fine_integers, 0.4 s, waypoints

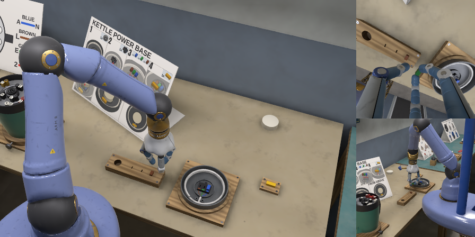R 405 -82 93, 0 0 -100, 10 -100 0, 21, tips 0 -23 147, 14 8 147, -15 8 147. Base. Camera -231 -458 1117, 60 30 -74, 45 -89 1
40532,-8159,9346,-31357,-1513,13,2148,0,-2347,14677,1366,835,14679,-1473,796,14690,0,0,0

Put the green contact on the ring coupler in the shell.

41987,-18430,9401,-31405,-1508,-16,666,0,-2366,14679,956,807,14527,-1036,729,14558,0,0,0
